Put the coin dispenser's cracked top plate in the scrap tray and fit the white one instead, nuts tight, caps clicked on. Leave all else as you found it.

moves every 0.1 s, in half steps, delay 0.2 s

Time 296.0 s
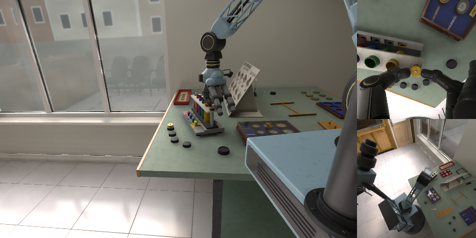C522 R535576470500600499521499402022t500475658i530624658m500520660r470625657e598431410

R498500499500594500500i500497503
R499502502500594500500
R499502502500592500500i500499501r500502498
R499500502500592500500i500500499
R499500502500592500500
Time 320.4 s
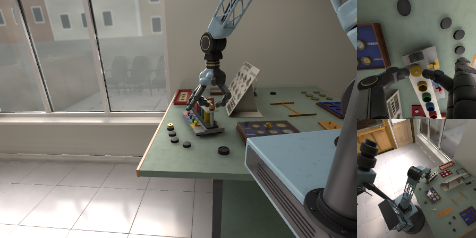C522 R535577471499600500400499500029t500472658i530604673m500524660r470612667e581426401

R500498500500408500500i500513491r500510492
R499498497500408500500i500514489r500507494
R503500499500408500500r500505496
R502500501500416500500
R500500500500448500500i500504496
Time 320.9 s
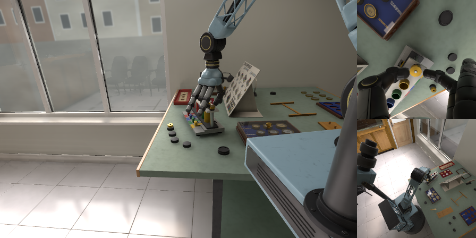C522 R535576470500600499437500422029t500472658i530619662m500525660r470622659e589428405

R500500500
Ri500503497
Ri500505496
Rt500502500i500504497m500499500
Rt500505500m500495500
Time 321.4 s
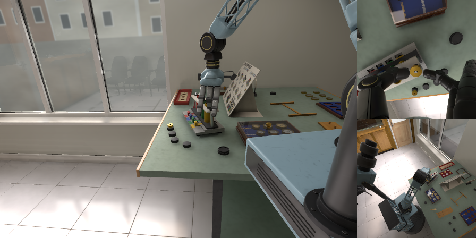C522 R535577470500600500465500406029t500472658i530621660m500525660r470625657e592429406

R500500500500502500500
Rt500504500m500495500
R500500500500504500500t500498500m500495500
Rt500501499i500501499m500496498
R500500500500510500500i500499500m500496498r500498502
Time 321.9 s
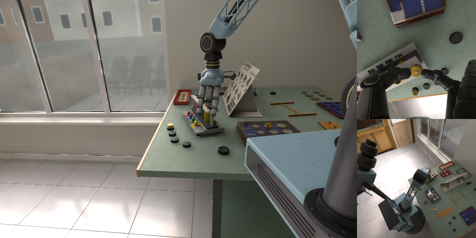C522 R535576471500600500464500407022t500476658i530623658m500521660r470625657e591429406

R499500502500542500500t500504499i500498501m500495498r500497503
R499500502500574500500i500499501
R499500502500590500500r500497502
R499502502500592500500t500504498i500502498m500493497r500497502
R500502500500592500500t500505498m500492497r500497502
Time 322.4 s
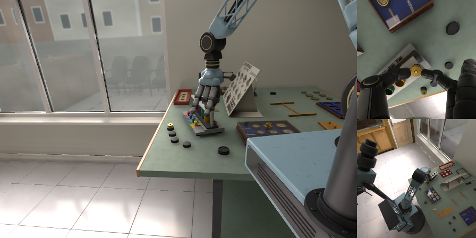C522 R535576471500600499431500428022t500475658i530618663m500520660r470622660e586427404

R500500500500592500500i500499501r500494505
R502500501500592500500t500506497i500496503m500491496r500494505
R502502501500592500500t500507497m500490496r500494504
R502502501500592500500i500497502m500489495r500497502
R502502501500586500500t500508496i500497502r500498501
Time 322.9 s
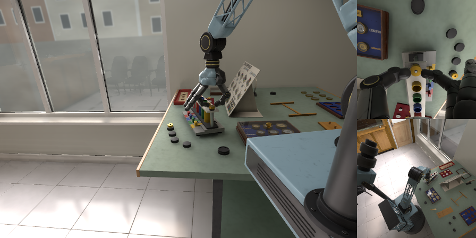C522 R535576471499600500401499517021t500476658i530616664m500520660r470613666e578426400

R501502503500554500500i500496503m500487494r500497502
R500502500i500495503
Rt500509495i500496503m500486493r500497502
Ri500496502r500497502
Rt500507497m500489495
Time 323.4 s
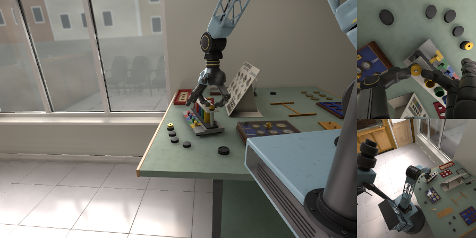C522 R535576471499600500417499555021t500476658i530611668m500520660r470610668e574426398

Rt500503499i500500499m500496499r500501500
R500502500500498500500t500499500i500503499m500501500r500502499
R500502500500496500500i500503499
R500502500500490500500t500498500
R498502499500460500500t500498500m500502500
R499500497500424500500t500496500m500504500
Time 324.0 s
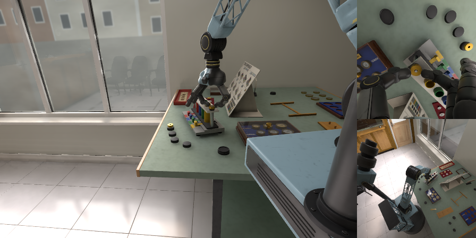C522 R535576471499600500415499553022t500475658i530611668m500521660r470610669e574426398

R500500500500410500500t500495500
R500500500500408500500t500497500i500502498m500503500r500503498
R501500498500408500500t500499500i500508494r500508494
R501500498500408500500t500501500i500511492r500511492
R501500498500408500500i500510492r500510492e527504513
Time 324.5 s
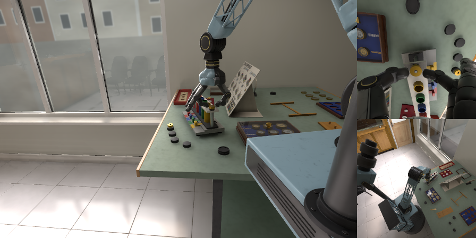C522 R535577471499600500402499482031t500471658i530612667m500525660r470611668e582427402

R501500498500408500500i500506495r500507494
R502500497500408500500t500501500i500504496
R503500499500414500500
R500500500499446502500r500501499
Ri500504496r500501499
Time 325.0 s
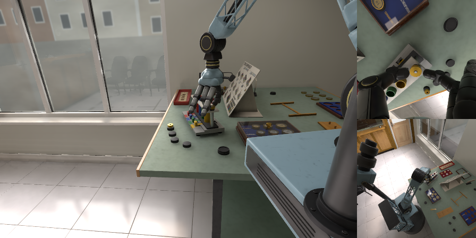C522 R535577470500600499451500413030t500472658i530622659m500525660r470623658e591428406

Ri500503497
hold
Rt500502500m500498500
Rt500505500i500504496m500495500
R500500500501502498500m500495500
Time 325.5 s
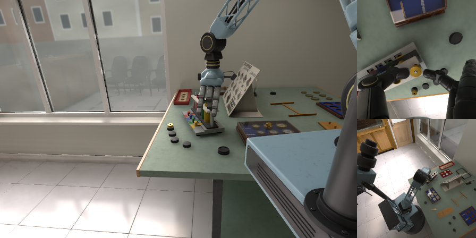C522 R535577470500600499465499406028t500473658i530620661m500524660r470624657e592429407

R500500500501504498500t500504500m500495500
R500500500500504500500t500498500m500495500
R500500500500504500500t500501499m500496498
R500500500500510500500t500502498i500503498m500495497r500497503
R500500500500540500500t500504498i500502499m500495497r500495505
